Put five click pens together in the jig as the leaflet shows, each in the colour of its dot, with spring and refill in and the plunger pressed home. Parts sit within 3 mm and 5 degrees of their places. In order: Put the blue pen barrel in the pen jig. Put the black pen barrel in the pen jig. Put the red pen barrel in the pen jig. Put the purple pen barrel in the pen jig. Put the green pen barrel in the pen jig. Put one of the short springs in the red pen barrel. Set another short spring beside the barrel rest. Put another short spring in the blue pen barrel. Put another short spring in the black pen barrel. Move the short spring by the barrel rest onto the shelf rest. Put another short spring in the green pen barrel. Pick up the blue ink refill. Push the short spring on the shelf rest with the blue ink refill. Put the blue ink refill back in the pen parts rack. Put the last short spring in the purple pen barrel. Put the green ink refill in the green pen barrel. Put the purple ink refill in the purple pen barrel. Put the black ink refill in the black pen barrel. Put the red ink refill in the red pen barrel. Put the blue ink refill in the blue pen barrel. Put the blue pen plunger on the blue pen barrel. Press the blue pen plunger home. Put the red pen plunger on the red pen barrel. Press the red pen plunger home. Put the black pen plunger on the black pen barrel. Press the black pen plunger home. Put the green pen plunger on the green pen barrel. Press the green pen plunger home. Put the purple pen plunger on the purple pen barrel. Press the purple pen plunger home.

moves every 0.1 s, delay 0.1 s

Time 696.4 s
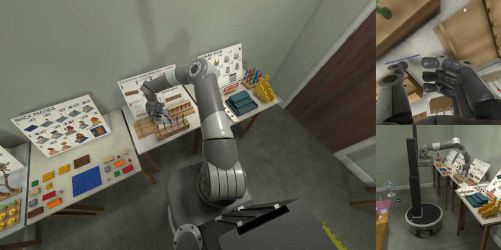C558 R444721404499600494401499512043t500413676i530479641m500479641r470479641e515595370 E480558

R503501502500506499500
R503502503501508499500
R504502504501508499500e502503500
R504502504501509499500
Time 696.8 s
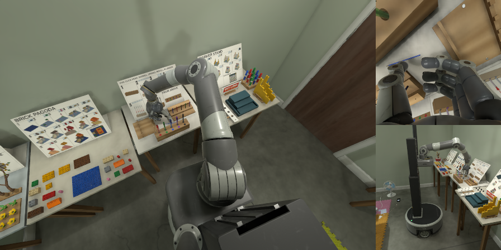C558 R445722405500600495402501519042t500413676i530479641m500479641r470479641e515595370 E480558

R504502504501510499500
R504501505502509499500
R504502504502508499500
R504502503501508500500
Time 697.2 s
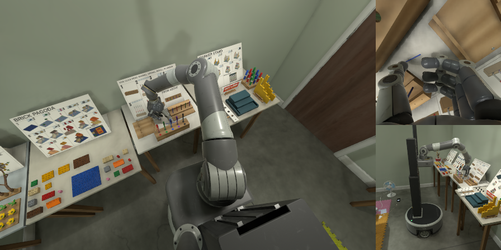C558 R446721407500600497406502533042t500413676i530479641m500479641r470479641e515594370 E480558

R503501503501507500500
R503500503501505499500
R502500502500504499500
R501500501500503500500
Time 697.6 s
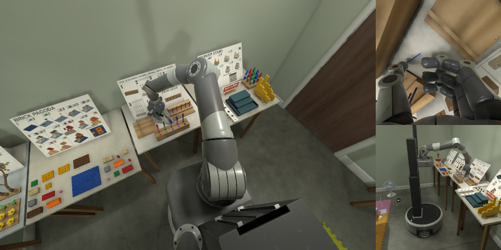C558 R448722408501600498409502542042t500413676i530479641m500479641r470479641e515594370 E480558

hold
hold
hold
hold
hold
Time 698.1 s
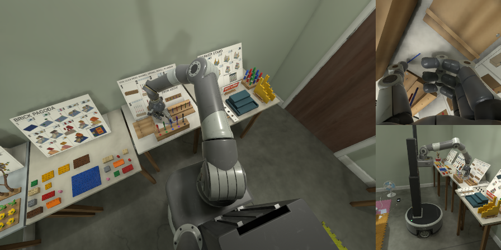C558 R448722409501600498411502545042t500413676i530479641m500479641r470479641e515594370 E480558

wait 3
R500502501
R500504502
R500504501
hold
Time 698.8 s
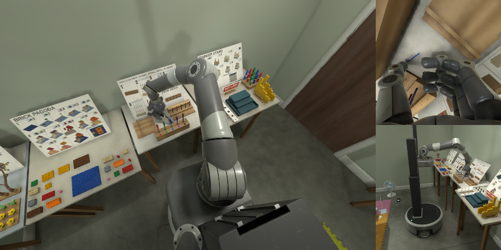C558 R448723409501600498411502545042t500413676i530479641m500479641r470479641e515595370 E480558

hold
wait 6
R500501500
R500504500
R500506500e501508501
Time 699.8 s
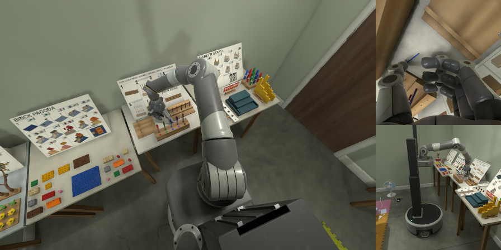C558 R448724409501600498411502545042t500413676i530479641m500479641r470479641e515595370 E480558

R500504500
Rt500501500
Rt500498499
Rt500495497
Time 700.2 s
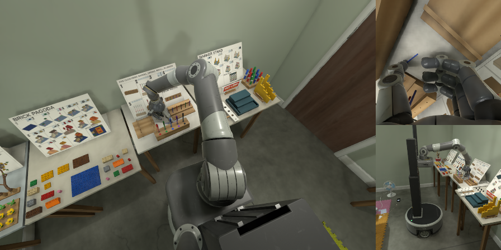C558 R448724409501600498411502545042t500413676i530479641m500479641r470479641e515596370 E480558

Rt500492495
Rt500496497
R499500499t500504502
R498500499t500507503
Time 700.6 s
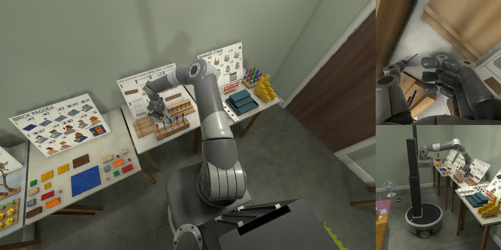C558 R448724409501600498411502545048t500407672i530479641m500479641r470479641e515596370 E480558

R496500499t500506503
R494500499t500503502
R492500499t500502501
R492500498t500506502
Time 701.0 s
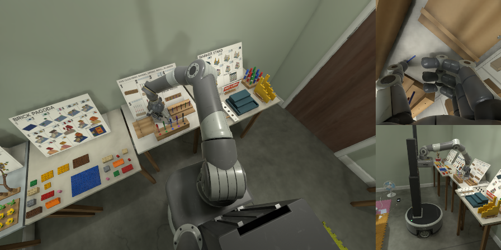C558 R446724409501600498411502545043t500413675i530479641m500479641r470479641e514596370 E480558

R493500498t500504501
R494500499t500502500
R494500499t500499499
R495500500t500497498
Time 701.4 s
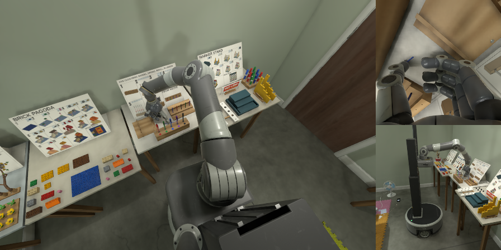C558 R443724408501600498411502545040t500415676i530479641m500479641r470479641e511597370 E480558

R497500500t500498498
Rt500499500
Rt500501501
Rt500501502
Rt500500501
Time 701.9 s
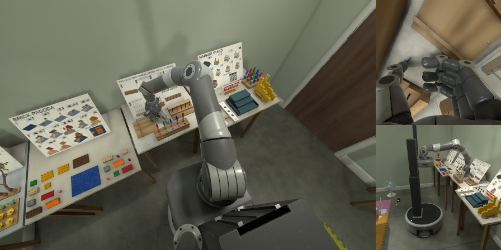C558 R442724408501600498411502545042t500413675i530479641m500479641r470479641e510597370 E480558

hold
Rt500501500
hold
Rt500501500
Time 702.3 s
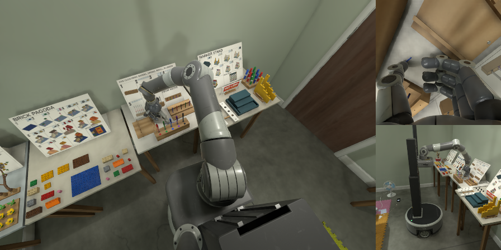C558 R442724408501600498411502545042t500413676i530479641m500479641r470479641e510597370 E480558

Rt500502500
hold
Rt500500499
Rt500500499
